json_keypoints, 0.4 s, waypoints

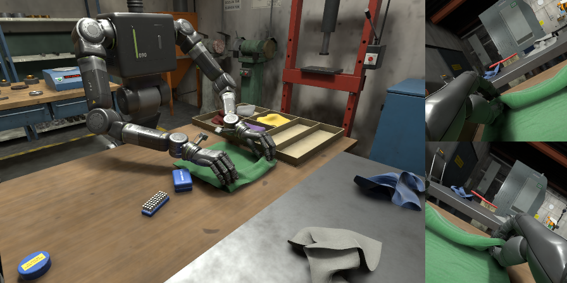R 617 -96 832, 67 18 -72, 73 0 68, 0, tips 14 40 123, 23 55 127, 3 55 125, -12 50 122, -28 51 109. L 622 89 830, 67 -17 -72, -73 0 -68, 3, tips 17 -43 122, 21 -61 126, 3 -60 127, -13 -54 122, -28 -55 110. Base. Camera 1051 -616 1272, -64 64 -42, 71 70 -2
{"right": {"points": [536.7, -116.9, 917.9, 610.0, -95.8, 824.8, 624.6, -95.8, 838.4], "thumb": [14.5, 40.2, 123.3], "index": [23.4, 55.1, 126.6], "middle": [3.1, 55.2, 125.5], "ring": [-12.5, 49.7, 121.8], "little": [-27.9, 50.9, 109.3]}, "left": {"points": [541.6, 109.1, 916.6, 613.8, 88.7, 822.3, 630.6, 88.7, 838.0], "thumb": [17.4, -42.9, 122.4], "index": [21.0, -61.1, 126.5], "middle": [3.4, -60.5, 127.0], "ring": [-12.8, -54.0, 121.7], "little": [-27.7, -54.7, 109.6]}, "base": [0.0, 0.0, 0.000]}

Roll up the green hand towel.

{"right": {"points": [532.0, -118.1, 922.7, 597.7, -97.1, 822.6, 625.8, -97.0, 848.4], "thumb": [15.4, 26.8, 124.3], "index": [20.3, 66.0, 124.3], "middle": [4.7, 65.6, 124.5], "ring": [-12.5, 64.5, 121.6], "little": [-26.7, 63.8, 109.3]}, "left": {"points": [535.5, 109.9, 922.2, 599.7, 89.2, 820.7, 630.9, 89.3, 849.3], "thumb": [14.1, -23.6, 124.9], "index": [20.8, -66.1, 124.7], "middle": [3.9, -66.6, 125.2], "ring": [-12.7, -66.6, 121.3], "little": [-27.8, -67.9, 109.6]}}
